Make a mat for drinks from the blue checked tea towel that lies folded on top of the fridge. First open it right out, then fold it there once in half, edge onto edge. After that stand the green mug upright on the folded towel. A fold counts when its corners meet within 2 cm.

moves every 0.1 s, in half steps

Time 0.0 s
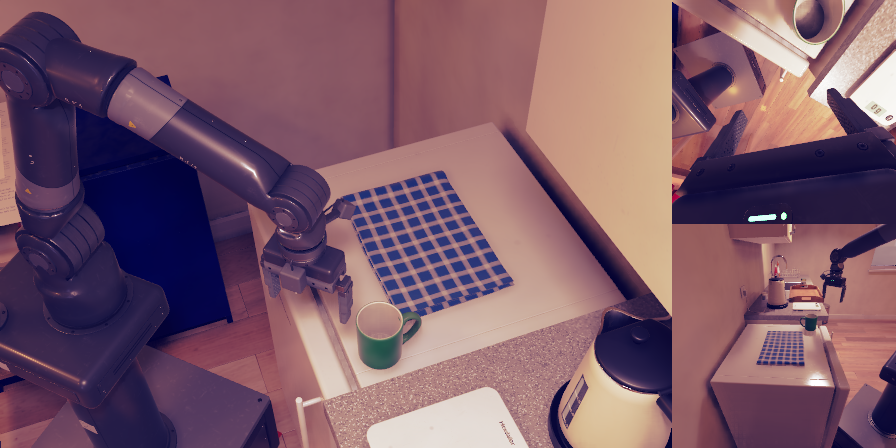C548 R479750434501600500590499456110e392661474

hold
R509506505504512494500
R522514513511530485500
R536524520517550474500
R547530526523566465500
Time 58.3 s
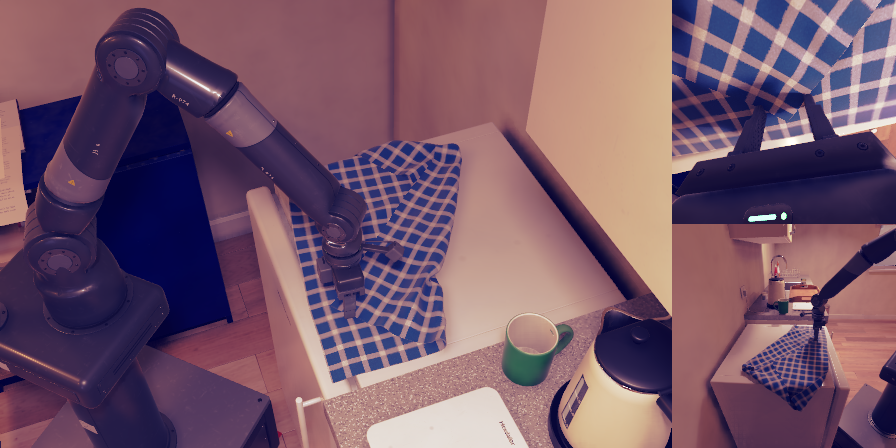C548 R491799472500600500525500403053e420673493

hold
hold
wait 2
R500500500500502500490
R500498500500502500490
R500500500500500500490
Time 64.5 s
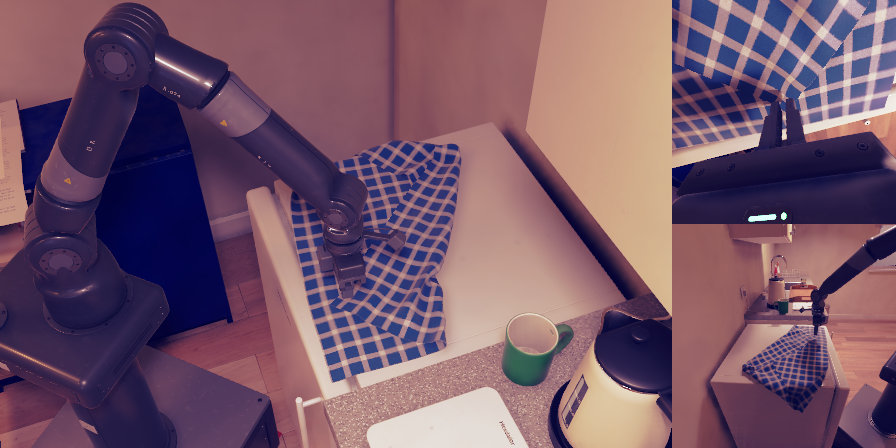C548 R492792473500600499524500403008e417670493

R504494505500500500540
R503498501500500500540
hold
hold
hold
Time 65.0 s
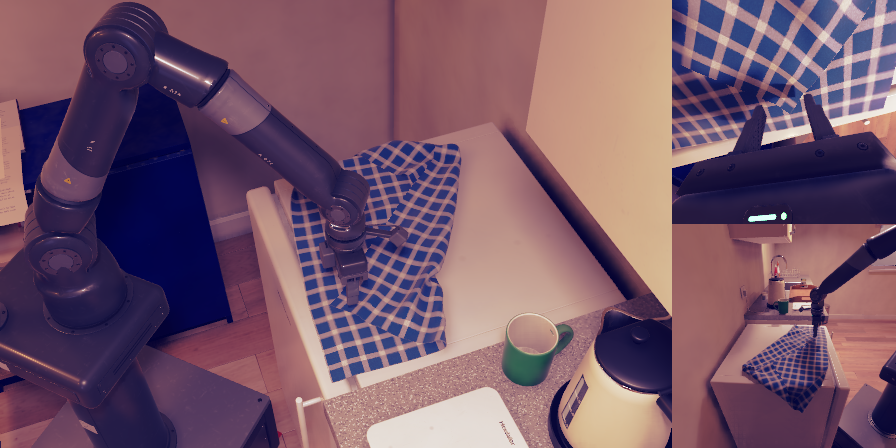C548 R493791474500600499524499403058e417670494

hold
R501516497500502500506
R505530496502504499500
R507534495
R507526495500504500500
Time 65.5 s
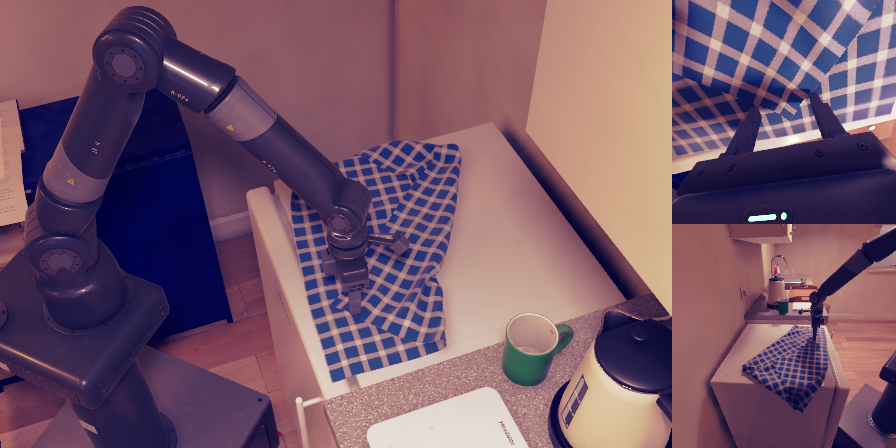C548 R494796473500600500522500403068e420672493

hold
R501504497
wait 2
R500500500
R502502499
R502504499
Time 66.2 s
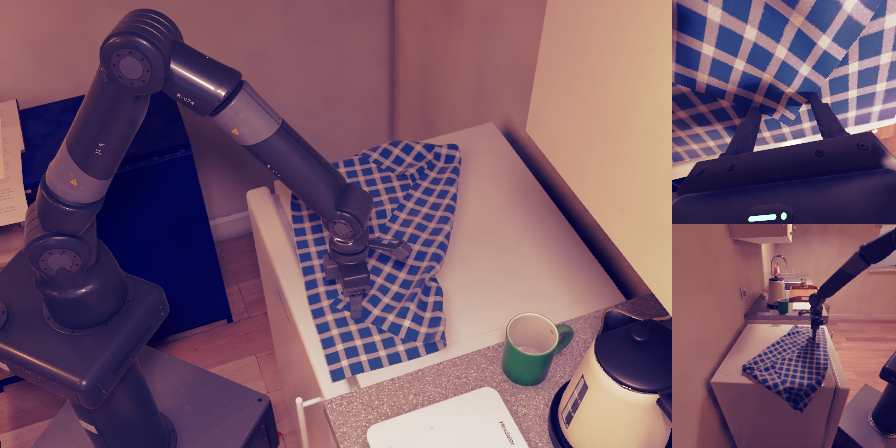C548 R494798472500600500521500402068e422673494

R502504499502500499500
R500504500
R500504500
R499504503
R500500500
hold
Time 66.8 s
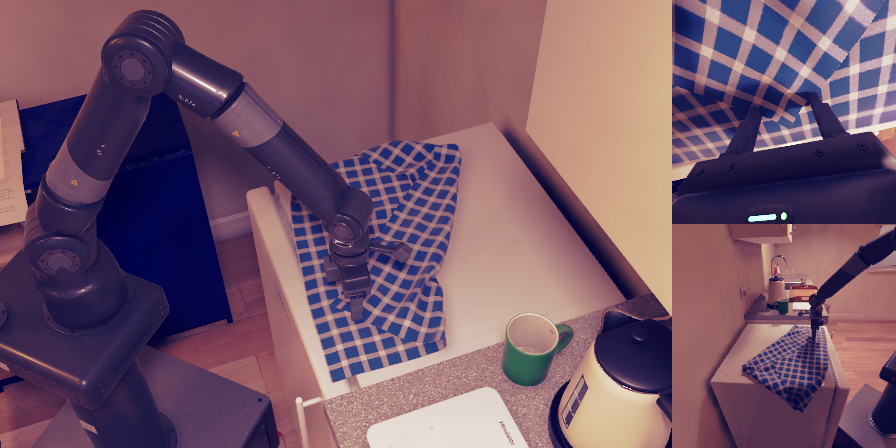C548 R494799472500600501521500402068e422674493

R500500500
hold
hold
hold
R500500500500500500490
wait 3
R499500503500500500497
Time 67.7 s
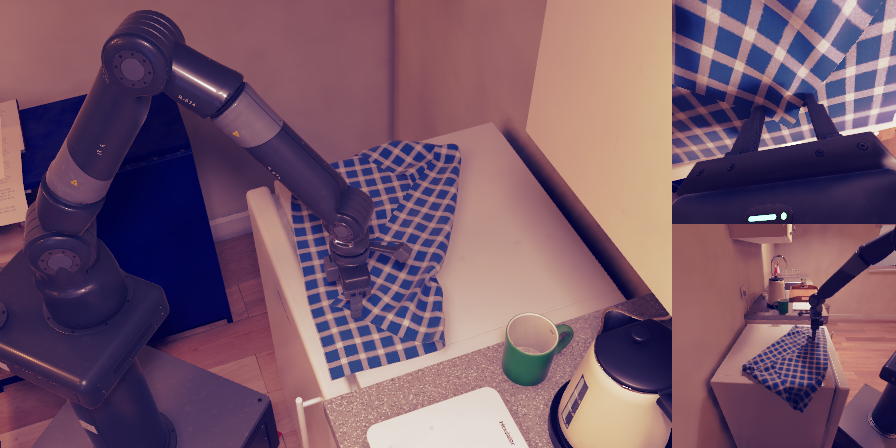C548 R494799472500600501521501402055e422674493

hold
R500500500
hold
R500500500500500500490
hold
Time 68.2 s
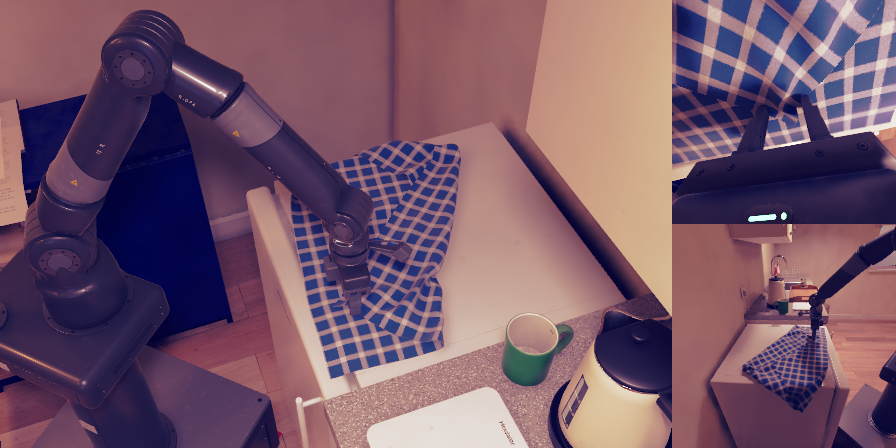C548 R494799472500600501521500402046e422674493

hold
hold
R500500500500500500490
hold
R500500500500500500497
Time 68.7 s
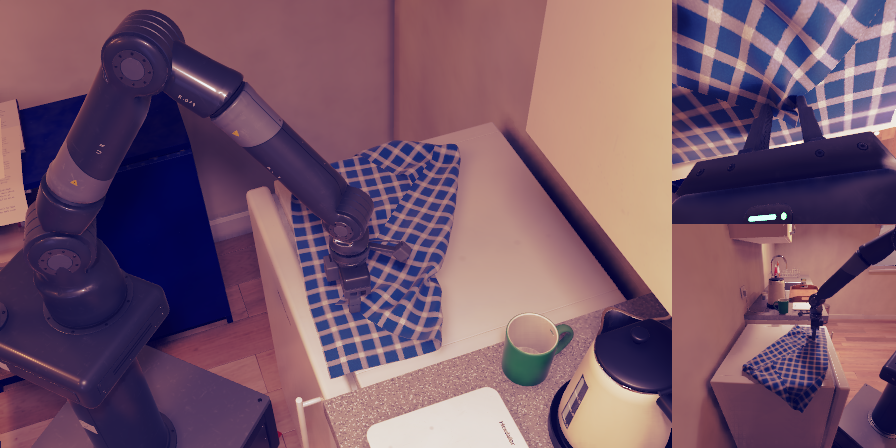C548 R494799473500600500521500402033e422674493

hold
R500500500500500500490
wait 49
R500500500500500500490
R500500500500500500490
R500500500500500500490
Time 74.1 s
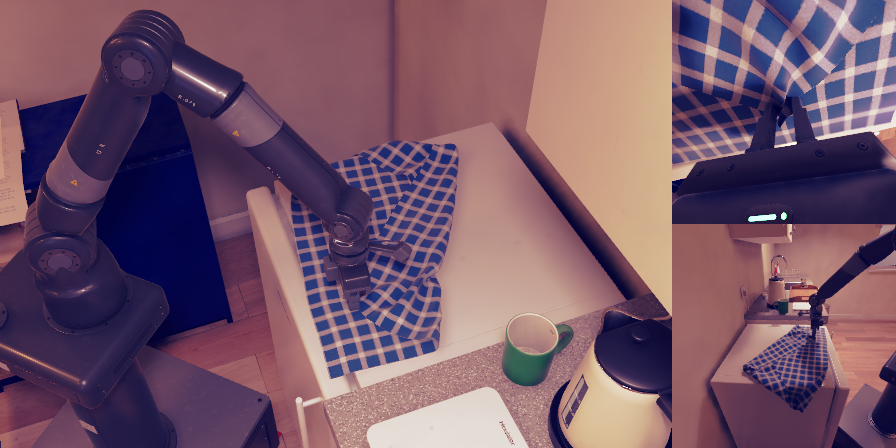C548 R494799473500600501521500402023e422674493

hold
hold
hold
R499500498500500500497
hold
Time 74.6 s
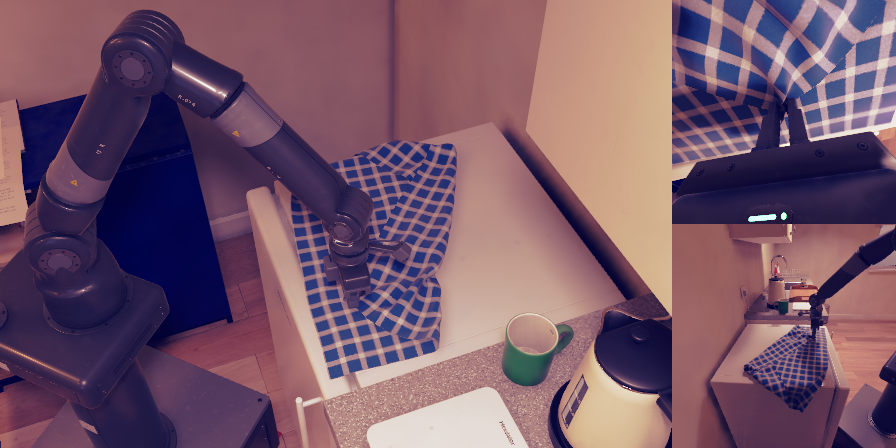C548 R494799472500600501521500402013e422674493

R500500500500500500494
R500500500500500500494
R500500500500500500495
R500500500500500500495
R500500500500500500495
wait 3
R511482500498504501500
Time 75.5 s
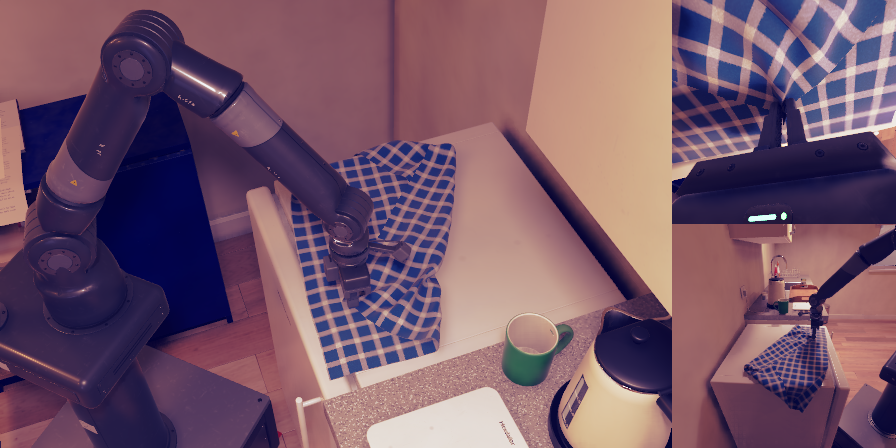C548 R494799472500600501521501402009e422674493

R523464499498506501500
R532450498500508500500
R532446498500510500500
R530450499500510500500
R525460499498506501500
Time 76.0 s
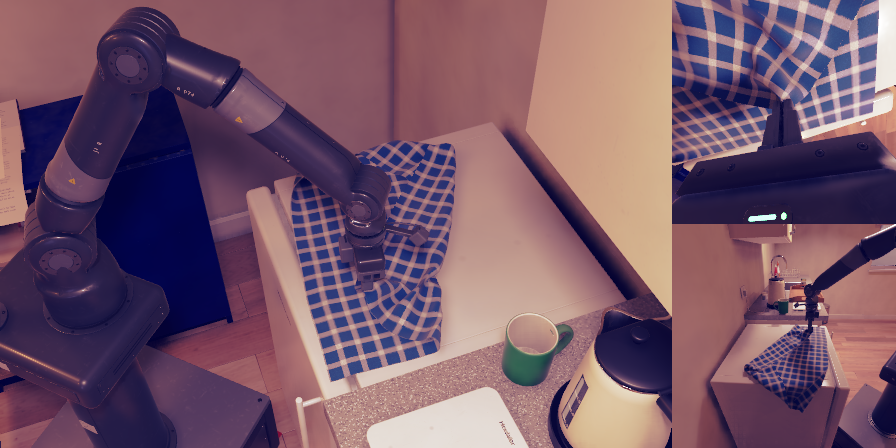C548 R502786472500600500513500401003e421673494

R514476499498504501500
R504490500500502500500
hold
R500500500
hold
hold
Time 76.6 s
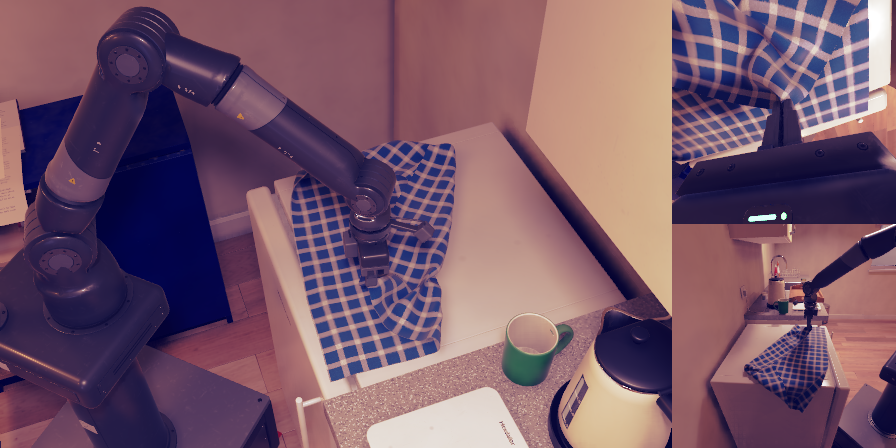C548 R503784472500600500512500401003e421673494

R522480500500504500500
R544460497500508500500
R562444494500512500500
R569440494500514500500
R571438495500516500500
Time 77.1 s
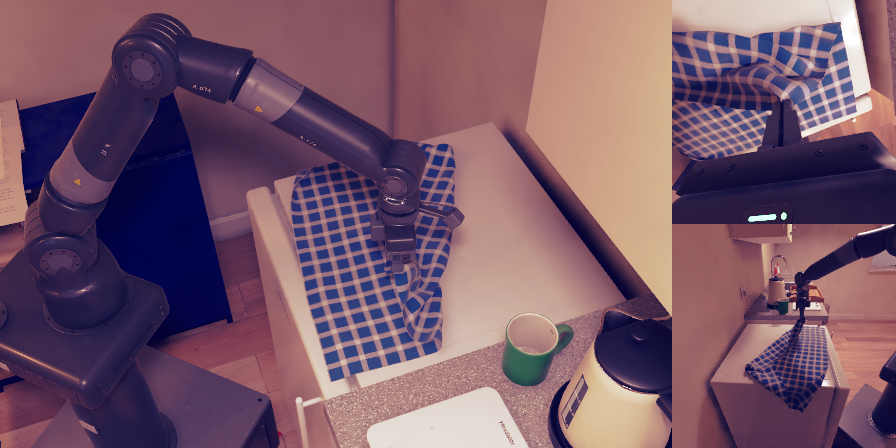C548 R516772471500600500503500400003e425676495

R573438494500516500500
R577446493500516500500
R581456493500516500500
R588470495500518500500
R592480493499520498500
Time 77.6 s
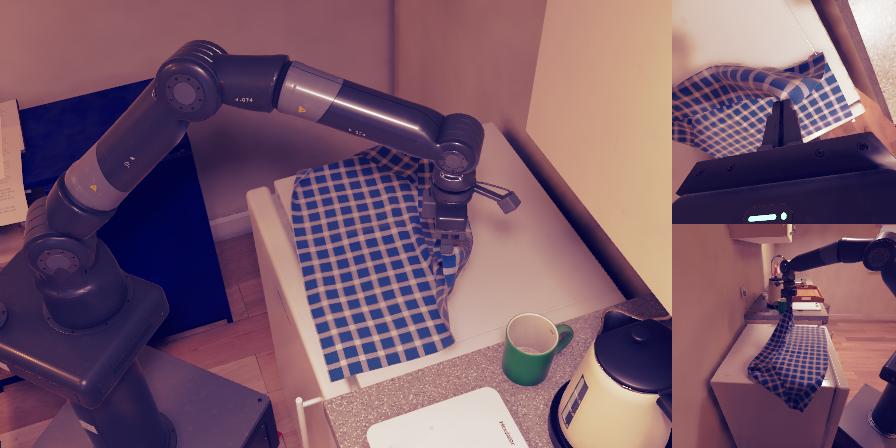C548 R537760470499600500488500401003e439687493

R595492494500520496500
R594500493500520494500
R592518493502520488500
R588536493501520480500
R584550494500520474500
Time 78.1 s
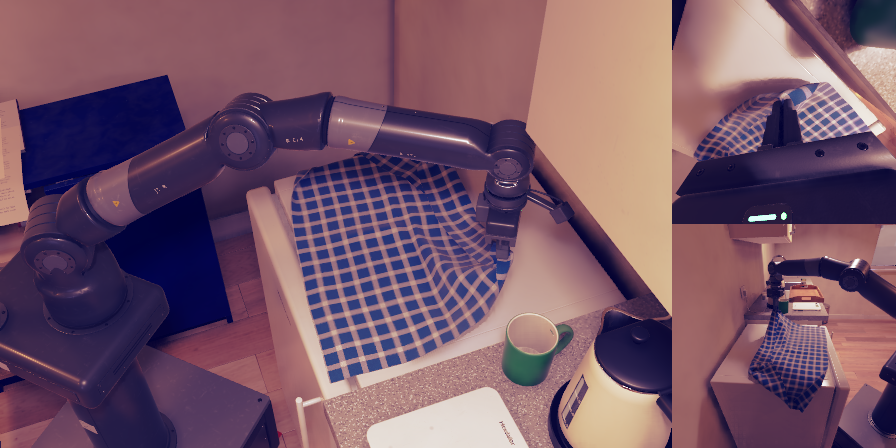C548 R559763468507600500472502404003e456708488

R582560495501520470500
R581564491501520470500
R577566493501518470500
R571572493502516473500
R562576493501514476500
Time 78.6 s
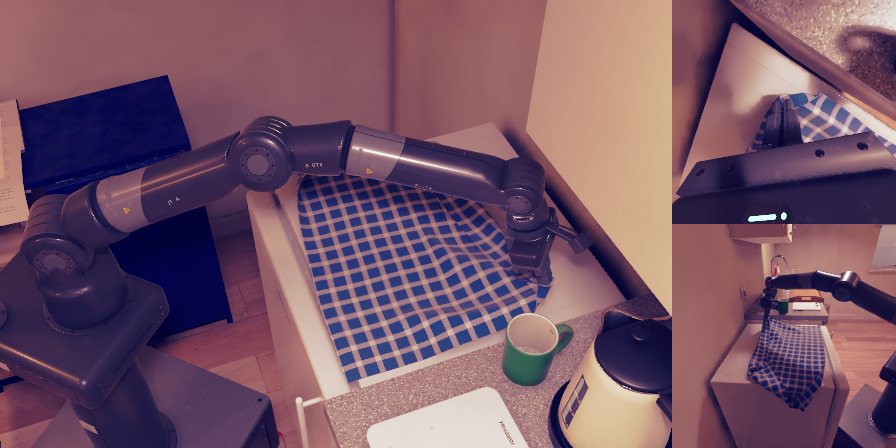C548 R579779467530595498458511410003e462719487

R552576490501512480500
R543568494501508482500
R534556493503506486500
R526540496502504488500
R514522497
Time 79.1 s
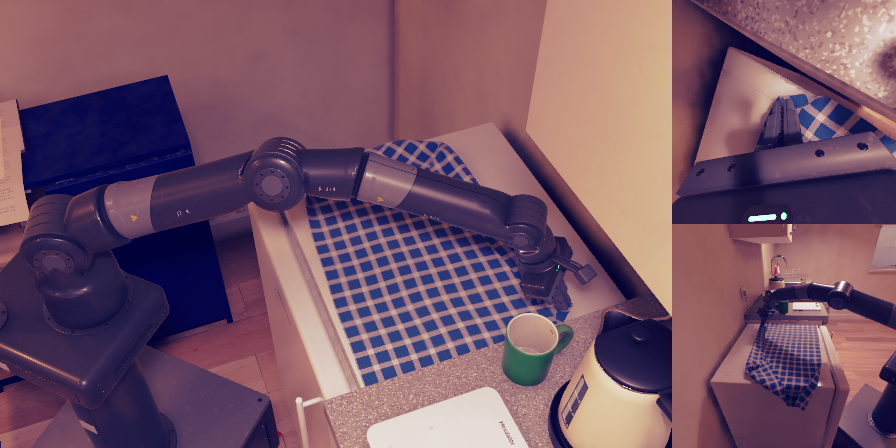C548 R589796465543590497454519413003e466730486

R504506500
hold
hold
hold
hold
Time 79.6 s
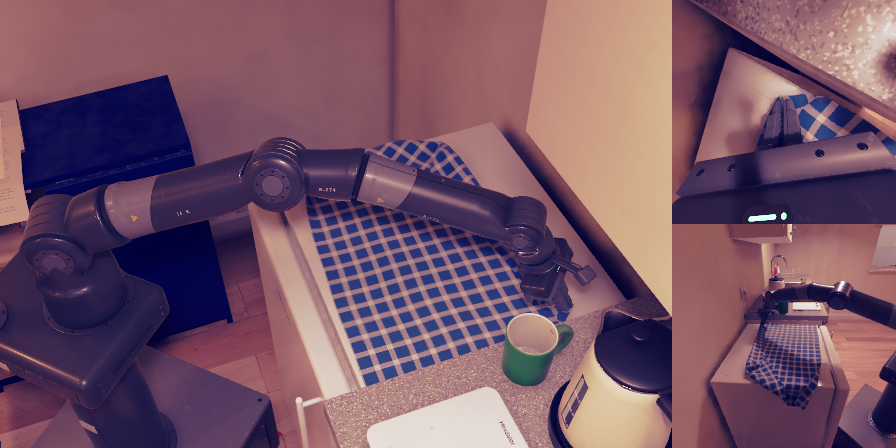C548 R590796465543590496454519413003e466730486

hold
hold
hold
hold
hold
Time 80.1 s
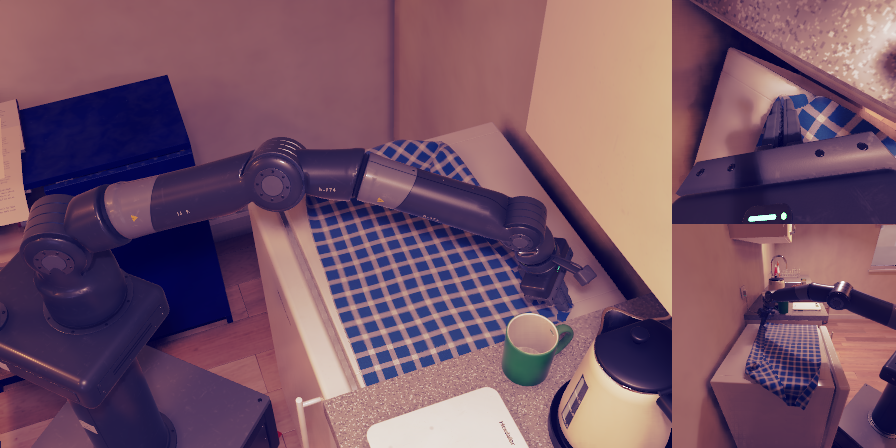C548 R590796465543590496454519413003e466730486

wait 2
R500500500500502500527
R501500502499502498500
R505500502495492498500
R510500503490484496500
R519502503488478492500
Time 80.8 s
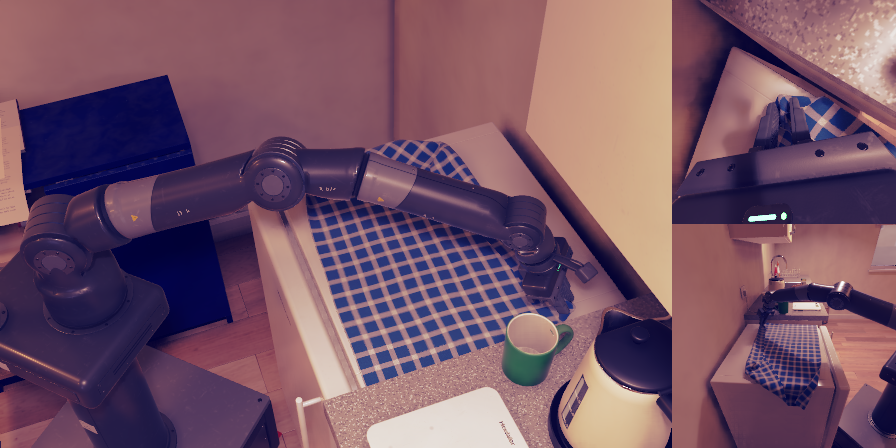C548 R591796465545589495458516411022e466730486

R523502508487474490500
R528502506487474488500
R532500509483476485500
R533500508484478483500
R534500510486480480500
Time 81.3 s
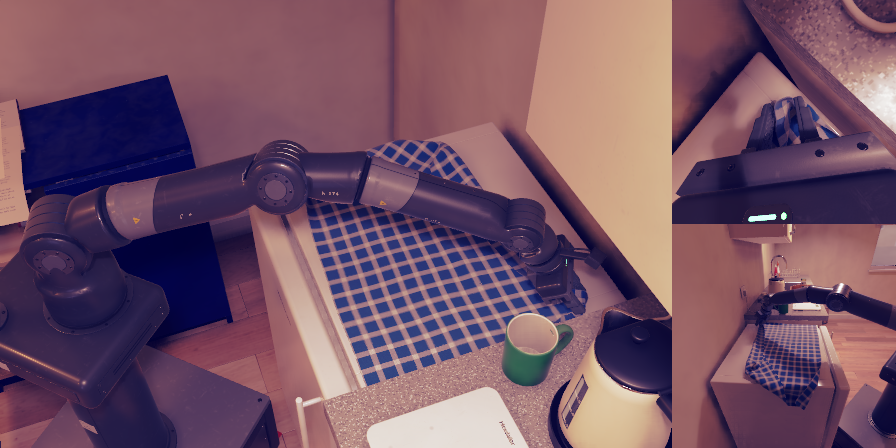C548 R598796467556583495480507402030e467732486

R535498506487484479500
R532492511490486480510
R516468513492488490500
R493444520494490502530
R462430539496490517500
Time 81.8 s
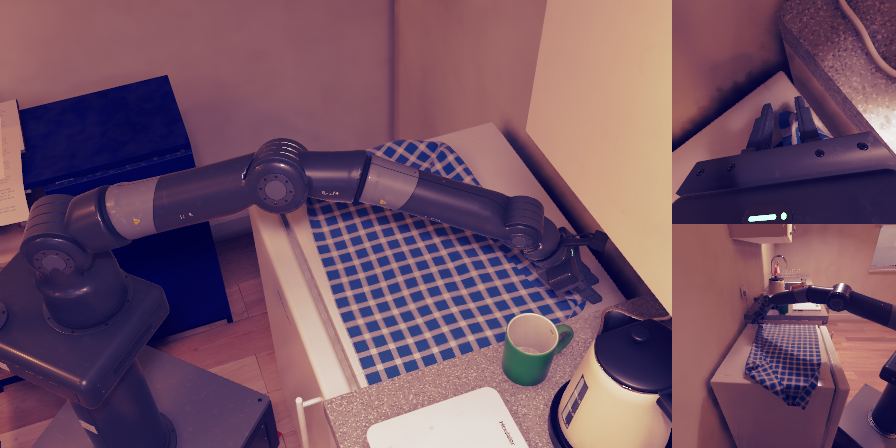C548 R603790470565576496493500400034e466730487

R432438557497488529500
R410444572497486540500
R397454576497486546500
R391458578499488550500
R390458581497488551500
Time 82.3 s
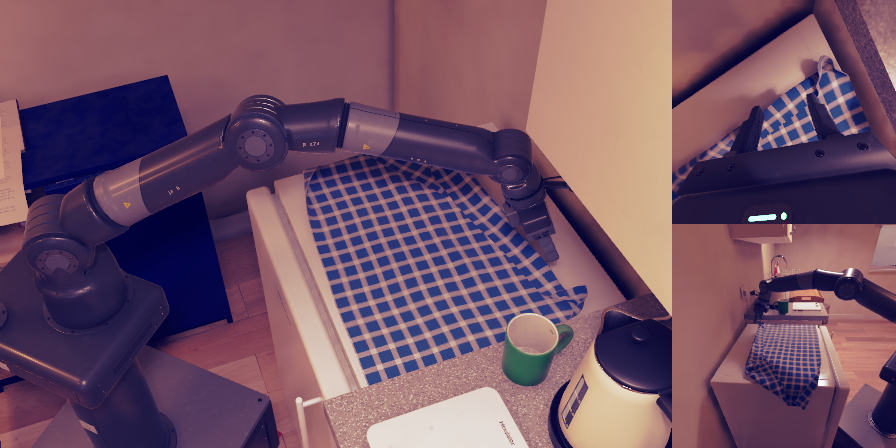C548 R583778486541591499504497400060e459714496

R391458582497486551500
R393460584498486548506e486488540
R402474589498488538500
R413492600499488524500
R422508607499488513500
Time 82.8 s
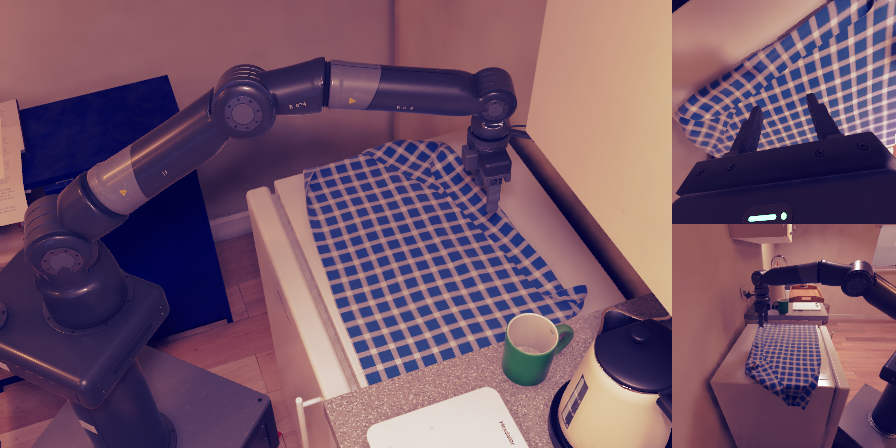C548 R555769511504600500518499402064e453707507

R428516611499488507500
R433518613500486504500
R437516607501488502500
R445516593501490502500
R452512579500490500500
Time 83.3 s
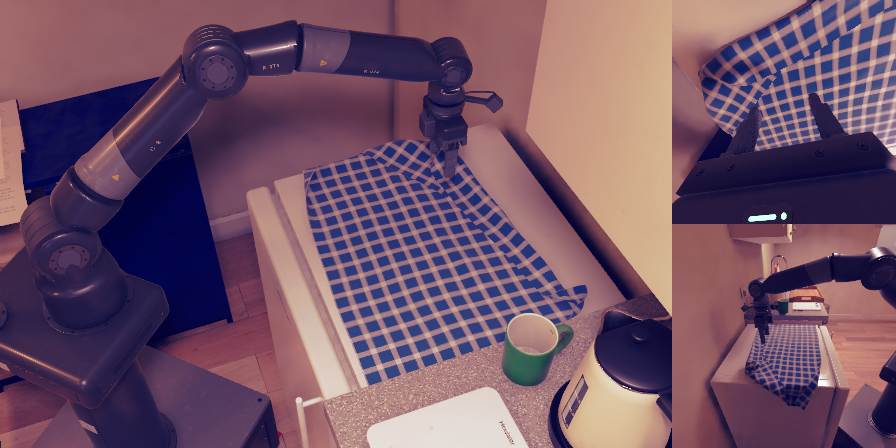C548 R538774539501600500528500404066e441697521

R464510562500492500500
R473506545501494502500
R486506523
hold
hold
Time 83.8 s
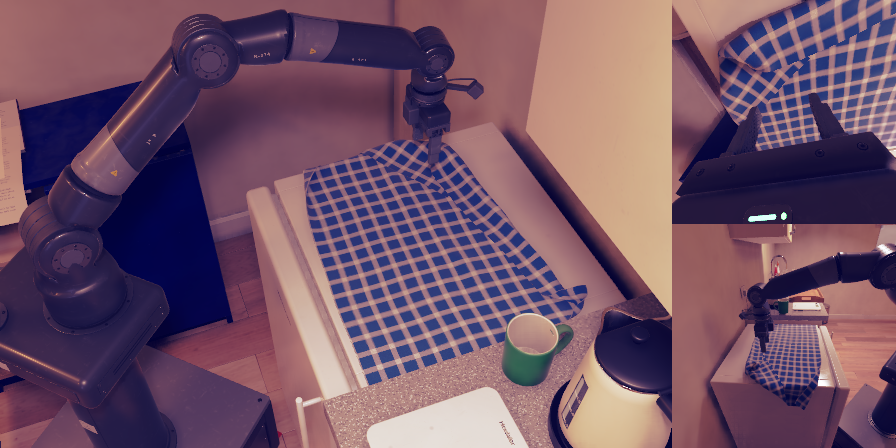C548 R533776549500600500533500405066e437696525

hold
R473506507500500500460
R442516512500500500460
R413522520500500500460
R398528519500500500462
R387528524
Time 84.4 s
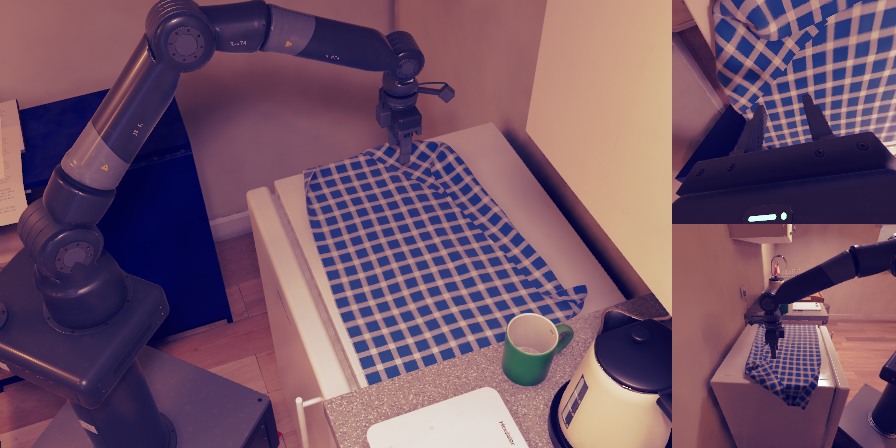C548 R517780552500600500533500405045e426686526

R387530524
R391532524
R402534520
R430540513
R458548508
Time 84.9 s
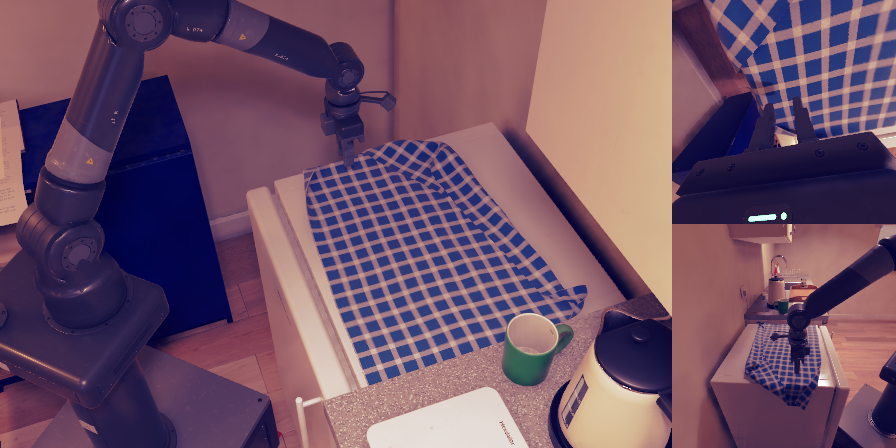C548 R491789558500600500533500405025e412677526

R481550506
R494542502
R499526498
hold
hold
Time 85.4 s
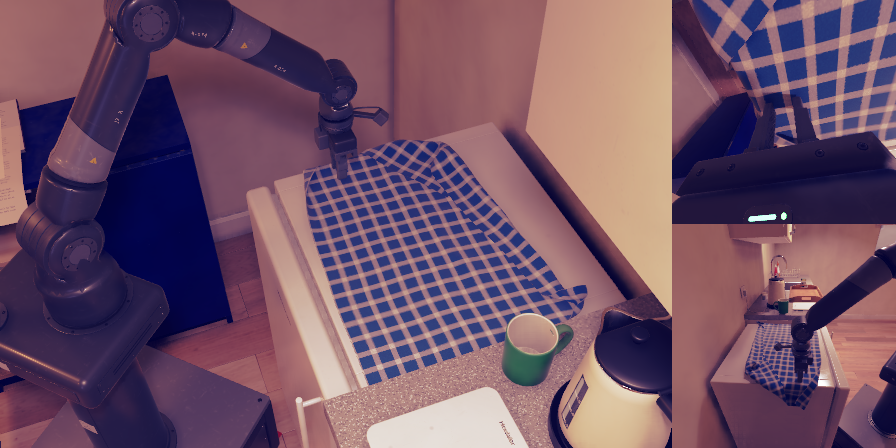C548 R489798558500600500533500405025e414679529

hold
hold
hold
R501498502
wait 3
R499500498
R499504496
hold
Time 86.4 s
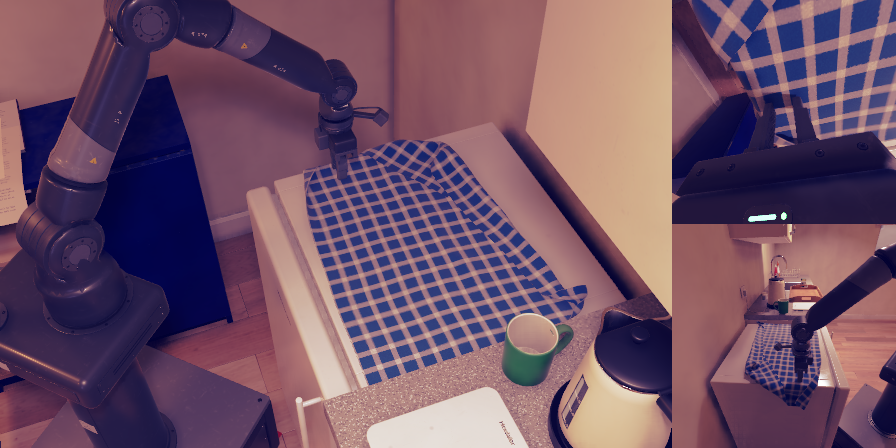C548 R489799558500600500533500405025e414679528

R500506500
R500504500
R500506500
R500500500
hold
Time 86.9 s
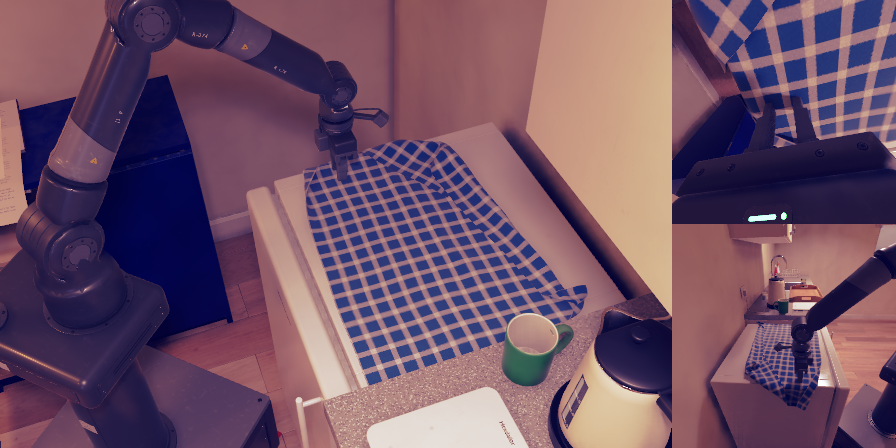C548 R489799558500600500533500405025e414680529

hold
hold
hold
hold
hold
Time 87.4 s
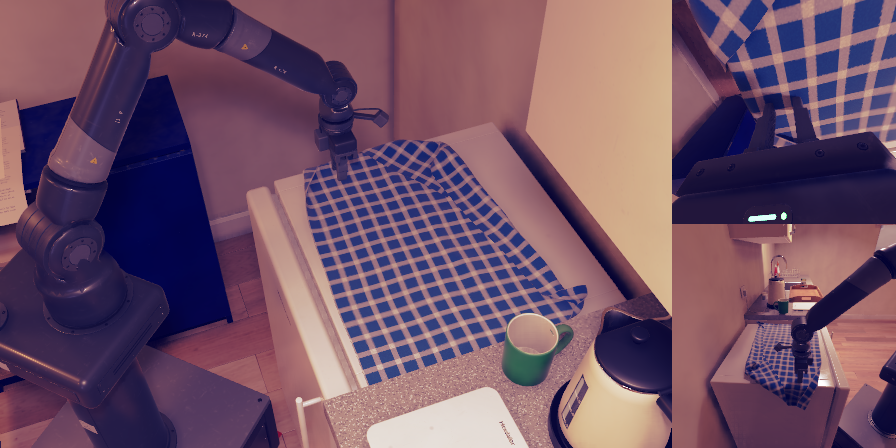C548 R489799558500600500533500405025e414680529

hold
hold
hold
R500498500
R497498499
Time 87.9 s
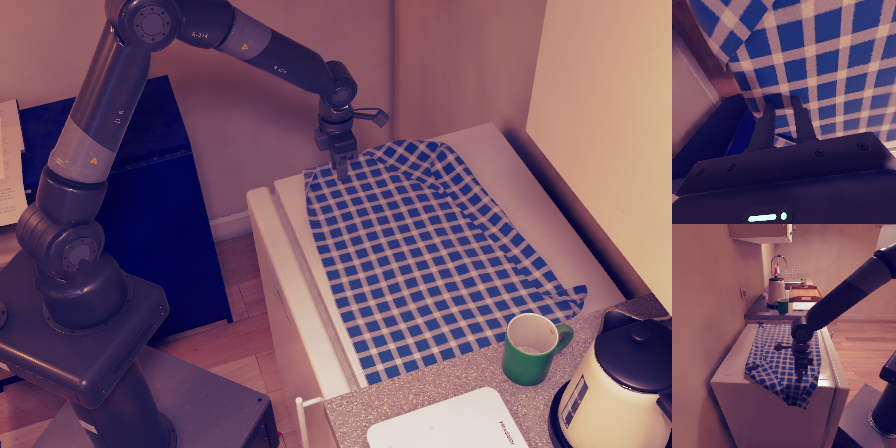C548 R489799558500600500533500405025e414680529

R482498492499498498500
R467498487
R457498485
R455500484
R455498484
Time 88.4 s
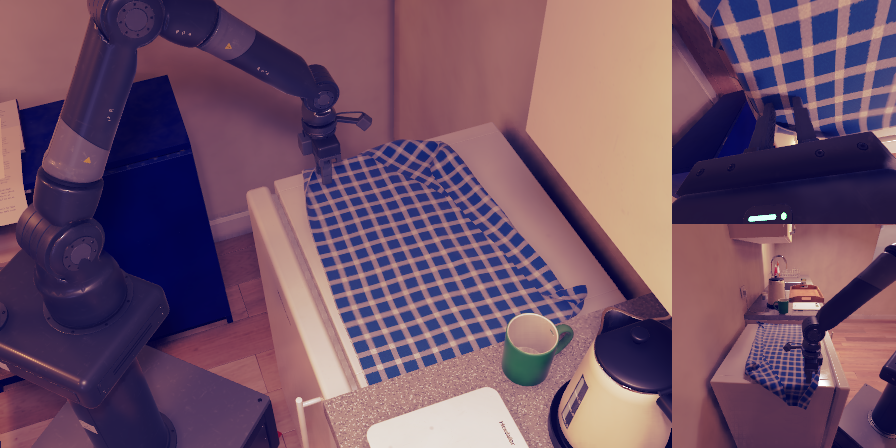C548 R479799555501600500533500406025e409675526

R455500486
R457500485
R455500484
R455498484
R455498486
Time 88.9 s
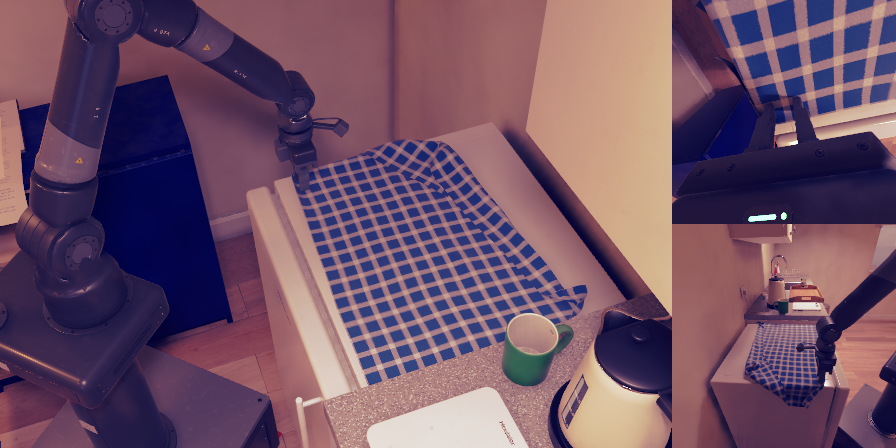C548 R468799551501600500533500406025e402671522

R457500485
R457500485
R455500484
R455498486
R455500484
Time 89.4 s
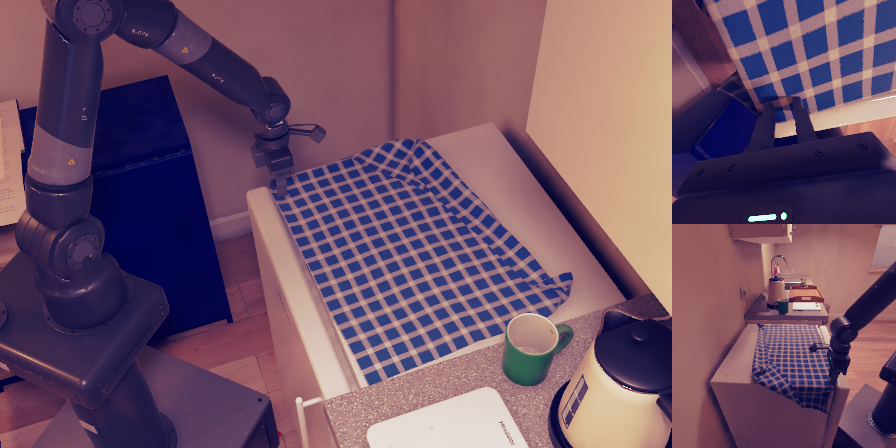C548 R456799547501600500533500406025e396667517

R457500483
R459500484
R462492487
R477466492
R497438497498500501540
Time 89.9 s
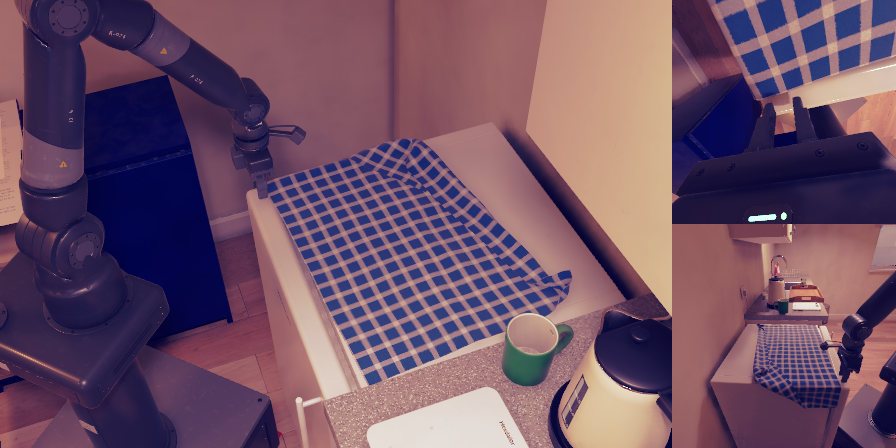C548 R448794543501600500533500406025e389663511

R527424498498500501540
R552424494500500500540
R575432489501502502540
R590440488501500502538
R601454490
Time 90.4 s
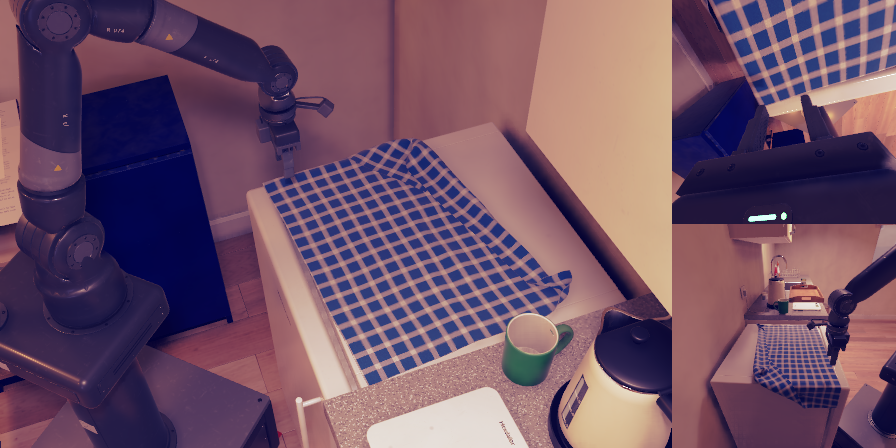C548 R465777541500600500533500406050e388662506

R605464493
R609482497
R610498501
R614506504
R612506505
